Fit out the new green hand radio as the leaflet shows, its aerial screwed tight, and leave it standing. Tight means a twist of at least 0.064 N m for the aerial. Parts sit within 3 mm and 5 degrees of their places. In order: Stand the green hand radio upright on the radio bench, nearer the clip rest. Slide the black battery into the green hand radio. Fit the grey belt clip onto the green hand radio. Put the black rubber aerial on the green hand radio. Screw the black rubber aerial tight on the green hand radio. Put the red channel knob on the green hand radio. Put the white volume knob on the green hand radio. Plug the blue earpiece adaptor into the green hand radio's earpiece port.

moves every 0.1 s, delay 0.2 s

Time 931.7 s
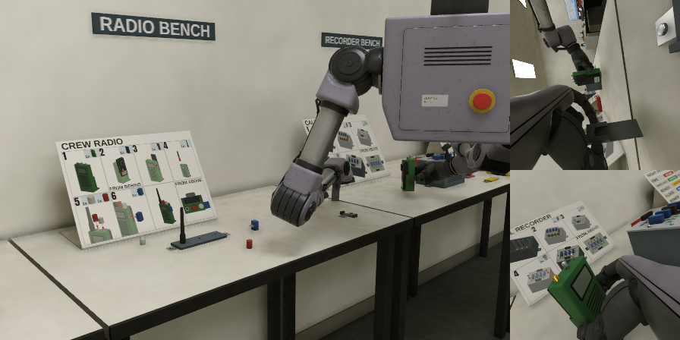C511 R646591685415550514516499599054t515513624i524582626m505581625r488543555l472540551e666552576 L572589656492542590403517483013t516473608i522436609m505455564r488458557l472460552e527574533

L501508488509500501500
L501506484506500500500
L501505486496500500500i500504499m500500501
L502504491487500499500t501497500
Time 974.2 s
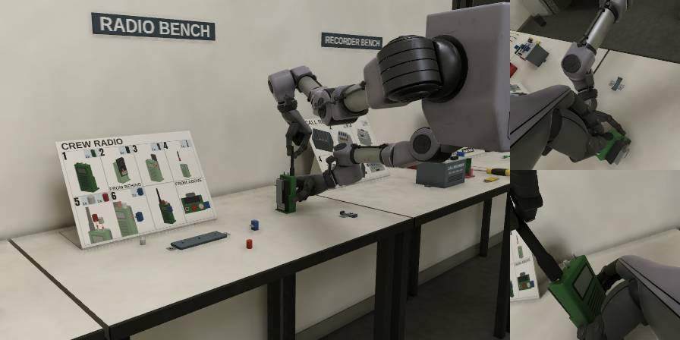C511 R530596636430550449441499581054t515513624i524582626m505581625r488543555l472540551e624546579 L533558631470595488411467469004t515464624i521444626m505447625r488457556l472459550e557520561

Ri501484498m498482495 L498501503499440500500t500502500i500497500m500497500
Ri501484498m498482495 L498501502500439500500t500505500i501494500m500493500r500501502l500501502
Ri501484498m498482496 L497500501500440501500t500506500i501494499m500493500r500501505l501502505
Ri501484498m498482496 L497500501499441501500t500503500i500497499m500496500r500501505l501503505
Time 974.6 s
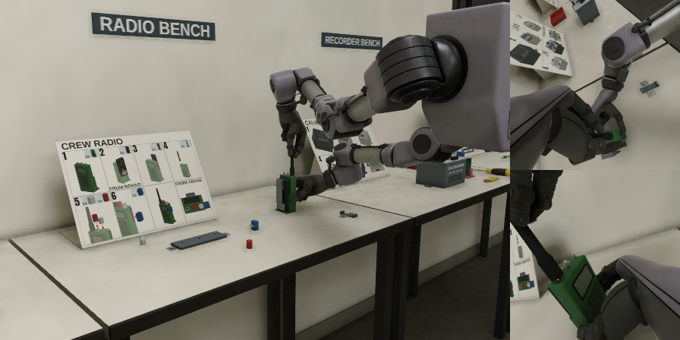C511 R530596635430550449441499581054t515513624i524582626m505581625r488543555l472540551e624546579 L533558631487594469461466414008t515466624i521442626m505444625r488457556l472460551e561529558

Ri501484498m498482495 L497500500499440501500t500499500r500501505l500502505
Ri501484498m498482495 L497501499500440501500i500501500r500501505l500501504
Ri501484498m498482495 L497500498500441501500r500502504l500500503
Ri501484498m498482496 L498500498499441500500r500501503
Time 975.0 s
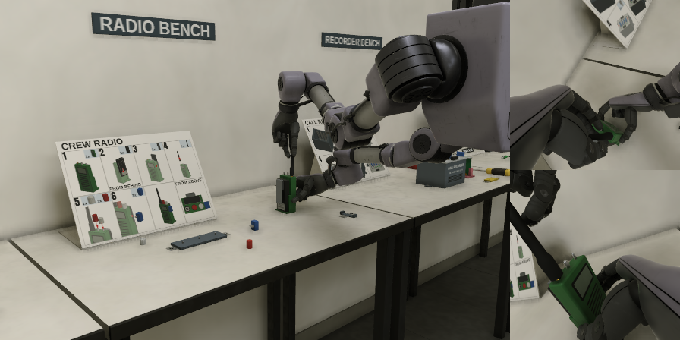C511 R530596635430550449441499581054t515513624i524582626m505582625r488543555l472540551e624546579 L532558631514594469538466414016t515469624i522438625m505438625r488458562l473463557e566533557

Ri501484498m498482495 L498500497499440500500
Ri501484498m498482495 L499500497499440500500
Ri502484498m498482496 L499500497499440501500
Ri501484498m498482495 L499500497499440501500
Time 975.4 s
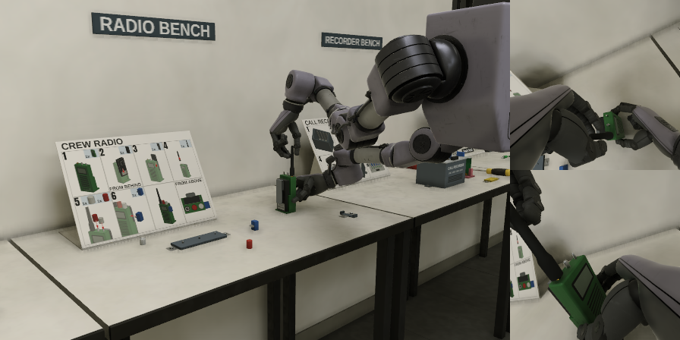C511 R530596635430550449441499581054t515513624i524582626m505581625r488543555l472540551e624546579 L532558631533594490589465472015t515468624i522438625m505438625r489460566l473463559e569531559

Ri502484498m498482495 L500500496499442501500
Ri502484498m498482495 L501500497499461500500
Ri502484498m498482496 L500500498500483500500
Ri502484498m498482496 L500501499500497500500
